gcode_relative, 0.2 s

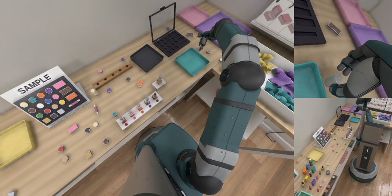R 652 455 51, -3 -2 -100, 81 59 -3, 30, tips 15 24 124, 21 70 125, 4 70 126. Base. Head 52 69. Camera -25 217 606, 23 28 -93, 78 -62 0

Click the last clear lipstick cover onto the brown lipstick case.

G91 G1 X-0.3 Y0.6 Z-3.7 A0.0 B0.0 C0.0 S30.9
